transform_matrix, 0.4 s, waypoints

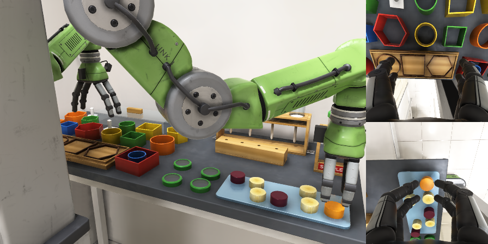R 307 -430 60, 0 0 -100, -100 0 0, 30, tips 18 -23 147, 18 23 147, -18 23 147, -18 -23 147. L 394 262 138, 0 0 -100, 0 -100 0, 126, tips 18 74 147, 18 -74 147, -18 -74 147, -18 74 147. Base. Camera -295 -391 387, 85 43 -31, 44 -90 -2
right matrix: -0.001 -1.000 0.004 0.307 -1.000 0.001 0.005 -0.430 -0.005 -0.004 -1.000 0.060; gripper: 0.030; thumb: 0.018 -0.023 0.147; index: 0.018 0.023 0.147; middle: -0.018 0.023 0.147; ring: -0.018 -0.023 0.147
left matrix: 1.000 0.000 -0.002 0.394 0.000 -1.000 0.000 0.262 -0.002 0.000 -1.000 0.138; gripper: 0.126; thumb: 0.018 0.074 0.147; index: 0.018 -0.074 0.147; middle: -0.018 -0.074 0.147; ring: -0.018 0.074 0.147
base: 0.000 0.000 0.000

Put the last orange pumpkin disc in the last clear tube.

right matrix: -0.003 -1.000 0.002 0.308 -1.000 0.003 -0.001 -0.433 0.001 -0.002 -1.000 0.027; gripper: 0.031
left matrix: 1.000 0.000 -0.001 0.394 0.000 -1.000 0.001 0.262 -0.001 -0.001 -1.000 0.138
